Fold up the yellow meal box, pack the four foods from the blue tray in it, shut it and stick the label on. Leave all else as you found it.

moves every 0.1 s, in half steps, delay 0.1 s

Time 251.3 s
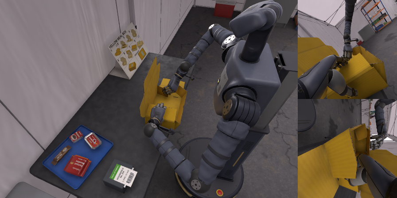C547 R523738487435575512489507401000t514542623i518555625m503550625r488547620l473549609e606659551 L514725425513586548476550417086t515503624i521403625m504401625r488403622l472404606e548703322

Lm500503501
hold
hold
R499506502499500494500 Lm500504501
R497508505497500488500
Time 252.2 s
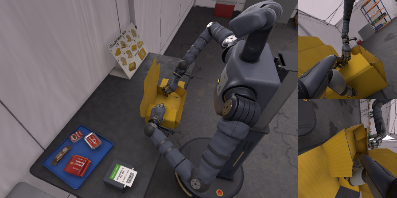C547 R523738487441580510490505401000t515542623i518555625m503551625r488547620l473549609e601655552 L514726425514587548476550417086t515503624i521403625m504401625r488403622l472404606e548703323

Li500501500
hold
R500502500500502498500 Lm500507501
Rt502527487r500498499
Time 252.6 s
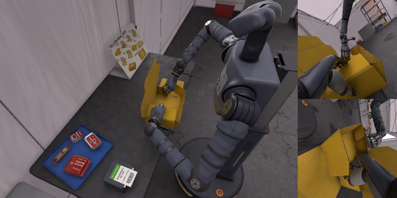C547 R522737487444583509490505401000t516542623i519555625m504551625r488548621l473549609e599653552 L514726425514587548476550417086t515503624i521403625m504401625r488403622l472404606e548703323

hold
Rt502521491i501486494m500494497 Lm500507501
Rt500507497i501495498m500498499r500499500 Lm500508501
Rt500499500i500501500m500501500r500501500l500501500 Li500501501
Rt500498500i499502500m500502500r500503500l500502500
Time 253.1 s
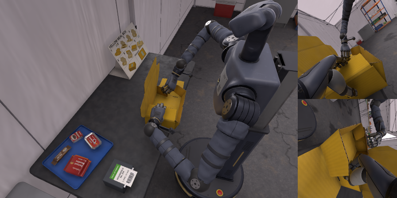C547 R523737487445583510489504401000t516541623i519556626m504552625r488548621l473549609e599653552 L514726426514587548476550417086t515503624i521403625m504402625r488403622l472404606e548703323

Rt500497500i499503500m500503500r500504500l500504500 Lm501508501
Rt500497500i499504500m500504500r500505500l499505500 Lm501509501
Rt500486500i501511500m500512500r500515501l499514501
Rt500480501i501515500m500515500r500520501l498522501
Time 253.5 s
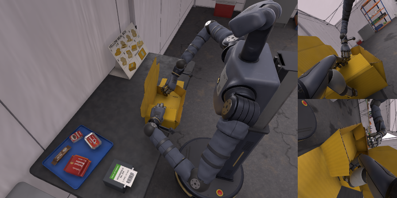C547 R523738487445583510489504401005t516537623i518560626m504555625r488552621l472554608e599653552 L514726426514587548476550417086t515503624i521403626m504402625r488403622l472404606e548703323

Ri502514500r500516500l500520501
Ri502508500m500512501r500510500 Lm500509501
Rr500507500l501506499 Li500501499
hold
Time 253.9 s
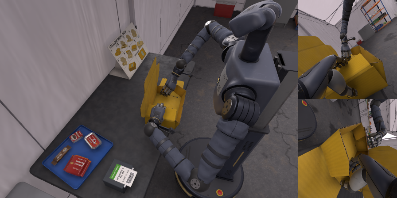C547 R523738487445583510489504401040t515519624i520575626m504572625r488571621l472576610e599653552 L514726426514587548476550417085t515503624i521404626m504402626r488403622l472404606e548703323

Rm500502500
Lm500510500
R498498500 Li500499500
R500490502
R503478503
